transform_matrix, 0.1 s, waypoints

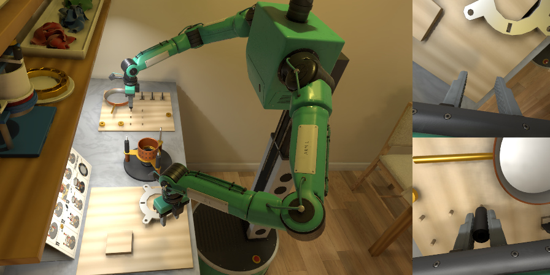R 623 -381 65, 0 0 -100, 0 -100 0, 19. L 469 383 131, 0 0 -100, -87 -50 0, 42. Base. Camera 562 965 1015, -21 -73 -65, -98 15 14
right matrix: 1.000 0.001 0.003 0.623 0.001 -1.000 -0.002 -0.381 0.003 0.002 -1.000 0.065; gripper: 0.019
left matrix: 0.495 -0.869 0.003 0.469 -0.869 -0.495 -0.004 0.383 0.005 -0.001 -1.000 0.131; gripper: 0.042
base: 0.000 0.000 0.000

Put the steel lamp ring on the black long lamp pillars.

right matrix: 1.000 0.000 -0.002 0.622 0.000 -1.000 -0.001 -0.381 -0.002 0.001 -1.000 0.083; gripper: 0.000
left matrix: 0.496 -0.868 0.004 0.469 -0.868 -0.496 -0.002 0.383 0.004 -0.002 -1.000 0.132
base: 0.000 0.001 0.000
